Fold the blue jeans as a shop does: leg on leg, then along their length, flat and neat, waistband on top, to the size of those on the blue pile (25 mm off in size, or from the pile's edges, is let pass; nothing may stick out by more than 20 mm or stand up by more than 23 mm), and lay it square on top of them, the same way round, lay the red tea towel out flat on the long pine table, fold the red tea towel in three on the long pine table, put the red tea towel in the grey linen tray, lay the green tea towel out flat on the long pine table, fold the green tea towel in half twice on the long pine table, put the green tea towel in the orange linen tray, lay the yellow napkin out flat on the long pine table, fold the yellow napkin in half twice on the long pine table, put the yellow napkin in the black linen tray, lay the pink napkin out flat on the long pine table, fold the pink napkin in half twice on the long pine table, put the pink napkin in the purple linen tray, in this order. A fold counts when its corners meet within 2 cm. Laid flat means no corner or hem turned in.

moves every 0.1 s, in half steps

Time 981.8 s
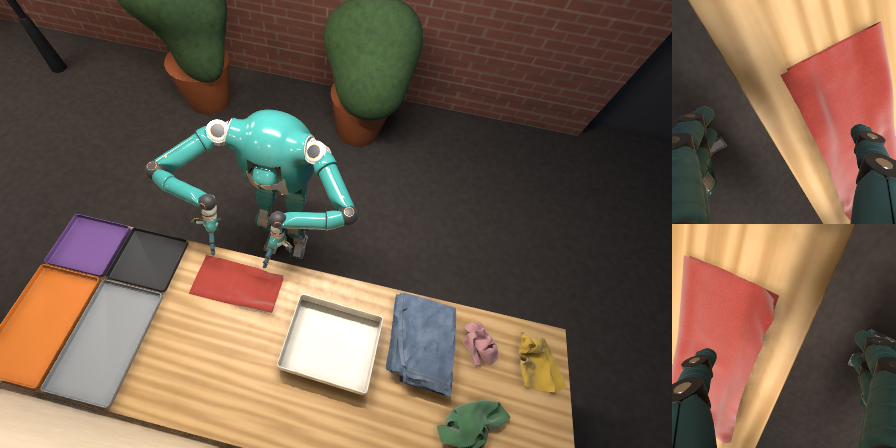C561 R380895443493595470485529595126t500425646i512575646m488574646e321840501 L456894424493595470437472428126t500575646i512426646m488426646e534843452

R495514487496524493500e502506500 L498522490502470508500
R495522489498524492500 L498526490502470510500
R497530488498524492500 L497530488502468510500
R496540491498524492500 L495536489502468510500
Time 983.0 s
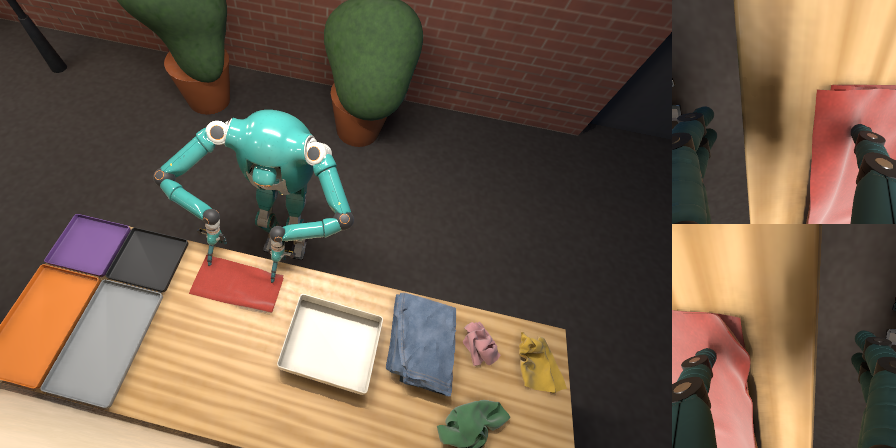C561 R379920440493595470522531593126t500425646i512575646m488574646e324855503 L455919420494595470478469407126t500575646i512426646m488426646e531859455

R500506502
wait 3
R500500500 L502502500
R500502500 L503502497
L503504495
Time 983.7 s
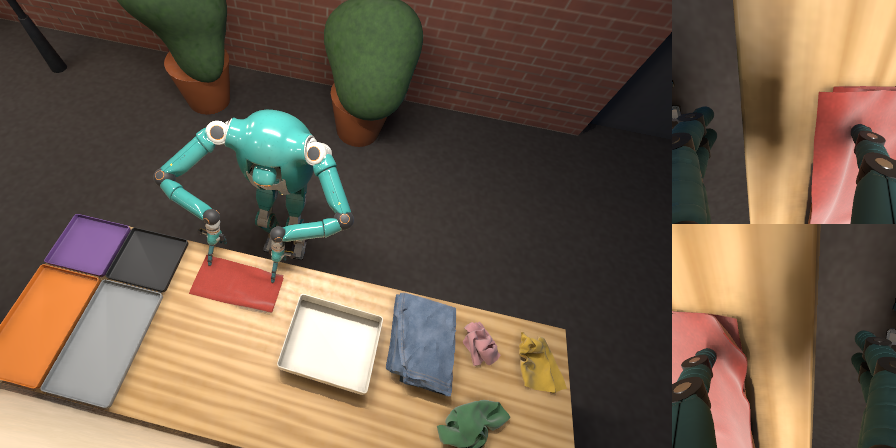C561 R378920440493595470522531592126t500425646i512575646m488574646e324856503 L455920420494595470478469408126t500575646i512426646m488426646e531860455

R500504500 L503504493
hold
hold
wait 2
R500502500 L500502500
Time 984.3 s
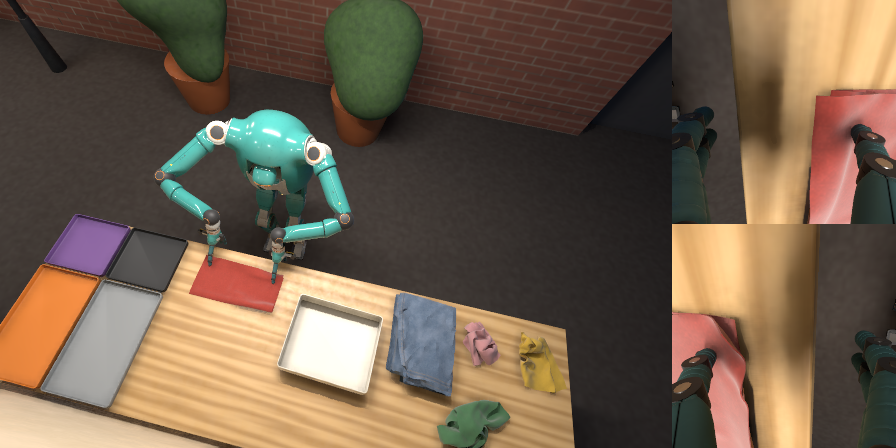C561 R378921440493595470522531593126t500425646i512575646m488574646e324856503 L456920419494595470478469408126t500575646i512426646m488426646e531860456

L500504498
R500504500
L500502500
hold
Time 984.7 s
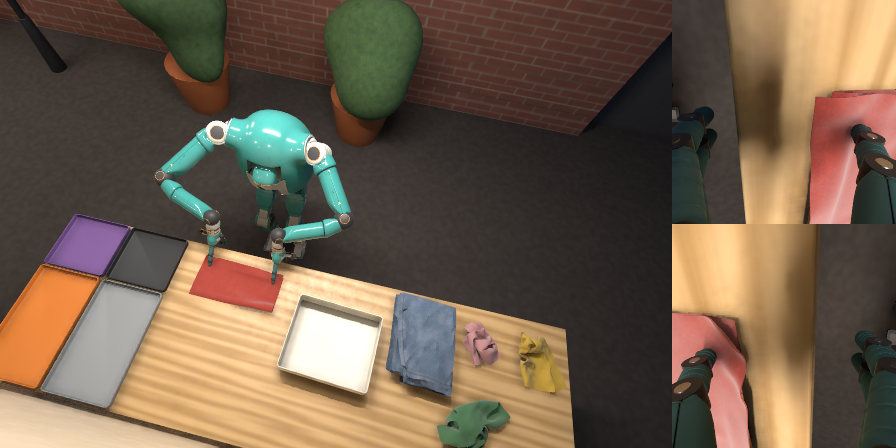C561 R379921440493595470522531592126t500425646i512575646m488574646e324857503 L456921419494595470478469408126t500575646i512426646m488426646e531860456

Lt500501499
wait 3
R500502498 L500502498
L500504498
R500504498t500501500
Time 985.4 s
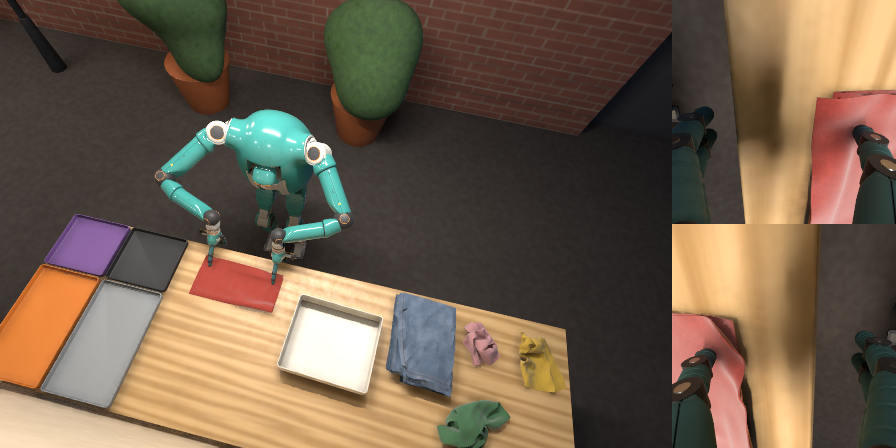C561 R378921440493595469522532592126t500425645i512575646m488574646e324857503 L456921418493595469478469408126t500576645i512426646m488426646e531860456

L500504500t500499501
hold
Lt500498501
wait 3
Lt500497501
Rt500502501
hold
R498504499
L502504500t500497502
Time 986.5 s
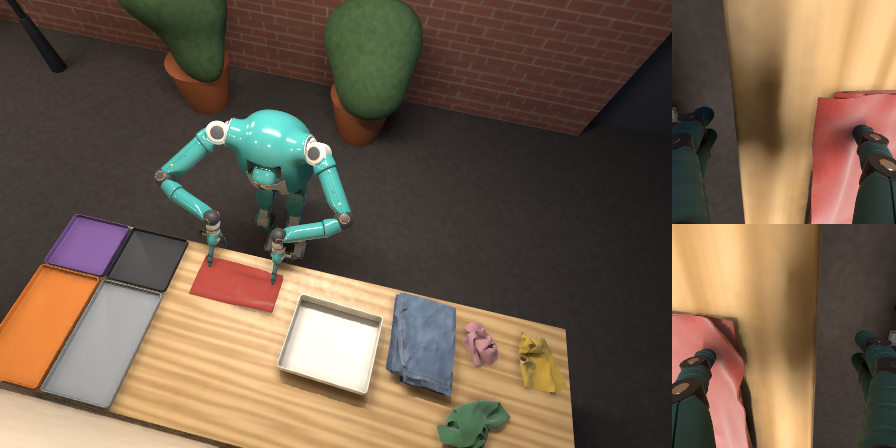C561 R378922439493595469521532592126t500424645i512575646m488574646e324857503 L455922418493595469478468408126t500576645i512426646m488426646e531860456

R500502500
Lt500496502
Rt500503501
hold
Lt500496501
R500502502t500503502
R501504504 L501504504
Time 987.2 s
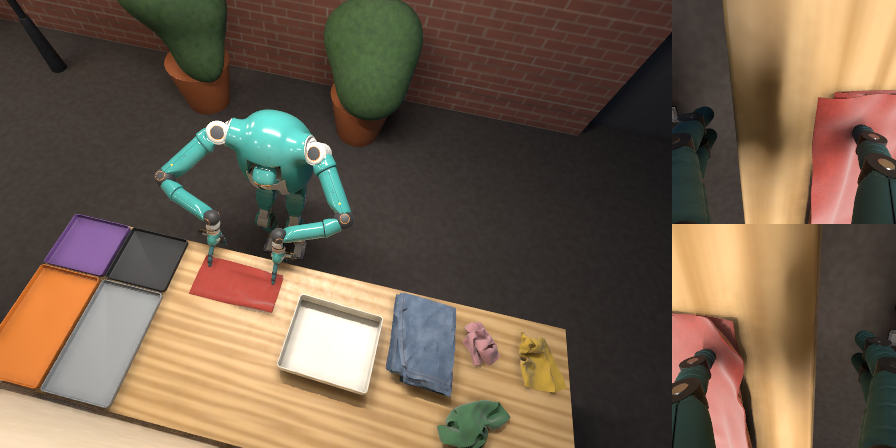C561 R378922440493595469522532592126t500424645i512575646m488574646e324857503 L456922418493595469478468408126t500576645i512426646m488426646e531861456

R502504510t500504502 L503504512
R504504516 L506506517
R505506519t500505502 L507506521t500495502
R506506523 L508506527
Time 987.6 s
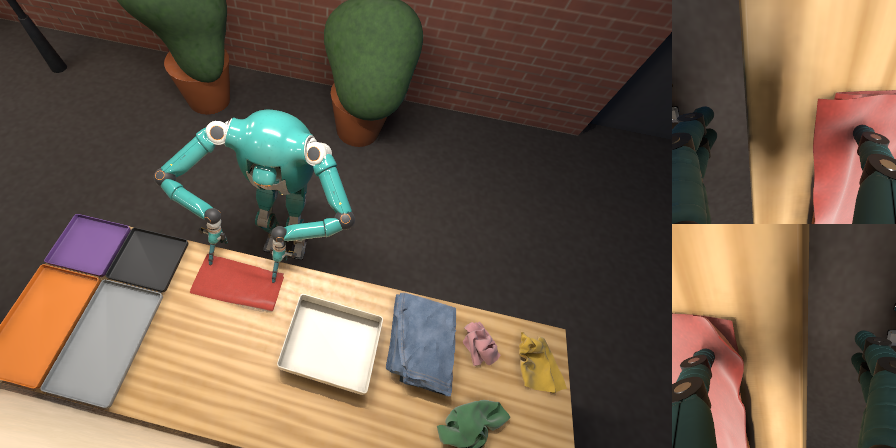C561 R379922442493595469522532592126t500423645i512575646m488574646e324857505 L456922421493595469478468408126t500576645i512426646m488426646e533861457

R506508525504500499500t500506502 L507508529
R506508527 L507510529t500494503
R504508528t500508503 L509510531504500501500t500493503
R504510528t500509503 L510510533
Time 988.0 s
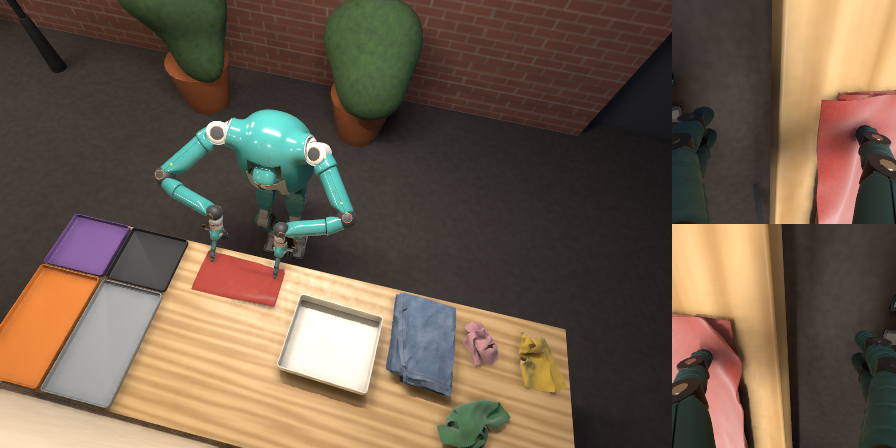C561 R380922447493595469522532592126t500421644i512575646m488574646e323858507 L457922427492595468478467408126t500579644i512426646m488426646e535862458

R507510529t500510504 L509510531t500490504
R507510529t500511504 L509512531t500489504
R507510529t500512505 L510512533t500488504
R507510529506500499500t500513505 L510512533t500487505
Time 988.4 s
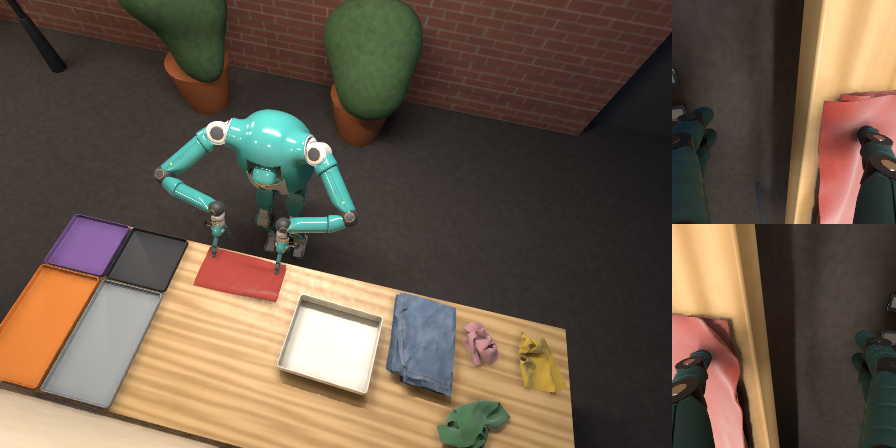C561 R382923452493594468522533592126t500421644i512575646m488574646e322859509 L459923433492594468478467408126t500580643i512426646m488426646e538863460

R505512530t500514505 L508512533t500486506
R505512530t500515506 L508512533t500485506
R505512530t500516506 L509512531t500483506
R506512527t500517506 L509514529t500482507
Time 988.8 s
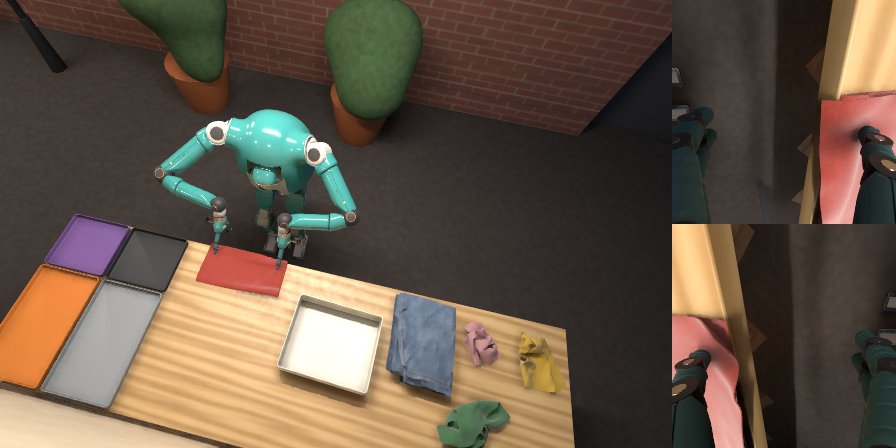C561 R383923458493594467522533592126t500420643i512575646m488574646e321860511 L460923439492594467479466408126t500580643i512426646m488426646e539864462

R505512521t500518507 L507514523t500481507
R502512518t500519507 L507512519t500480507
Rt500520507 L506512515t500479507
R500512510 Lt500479507
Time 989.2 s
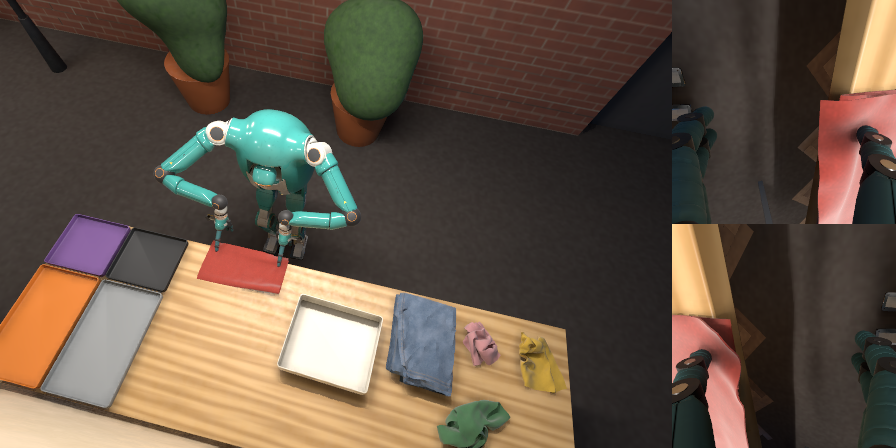C561 R383923460493594467522534592126t500421644i512575646m488574646e320861511 L461923442491594467479465409126t500579644i512426646m488426646e540865463

Rt500521507 Lt500478507
R499512506t500522507 Lt500478507
Rt500522507 Lt500477507
R500510508510500498500t500523507 L504512509511500495500
R501508512512500497500 L505510513513500495500t500477507
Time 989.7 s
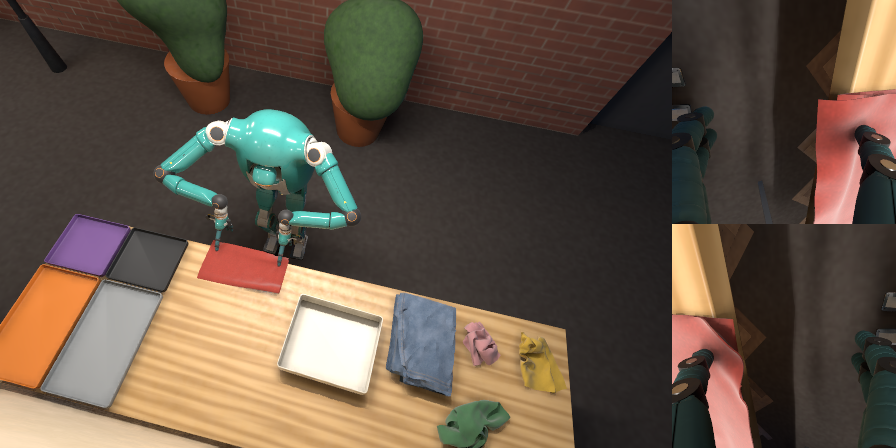C561 R383922461493594467522534592126t500423645i512575646m488574646e320861512 L461923442492594467478466409126t500577644i512426646m488426646e540865463

R501508514t500522507 L506508517t500477507
R503510514512502499500 L506510517513500495500t500477507
R503510514t500521506 L506510517
R504510516514500499500 L506510517513498495500
